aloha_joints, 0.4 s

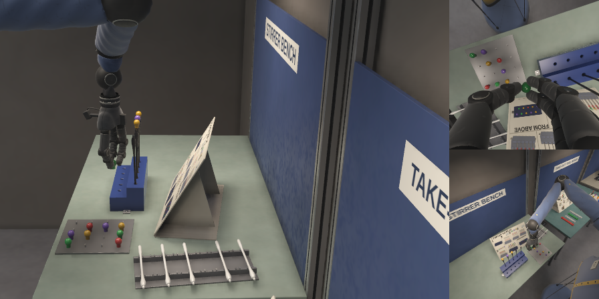R joints 101 34 -118 125 -67 -6 124, 588 -139 207, 1 0 -100, 60 80 0, 8, tips 0 -16 177, 15 14 178, -15 15 178. Torso joints 912. Base. Camera 268 -1819 866, 36 87 -34, 93 -37 3
[1.757, 0.599, -2.064, 2.177, -1.166, -0.098, 2.171, 0.05, 0.000, -0.016, 0.177, 0.015, 0.014, 0.178, -0.015, 0.015, 0.178, 0.912, 0.000, 0.000, 0.000]

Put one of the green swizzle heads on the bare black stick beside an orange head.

[1.873, 0.504, -1.985, 2.081, -1.216, 0.101, 1.974, 0.00, 0.000, -0.012, 0.175, 0.015, 0.012, 0.177, -0.015, 0.012, 0.177, 0.911, 0.000, 0.000, 0.000]
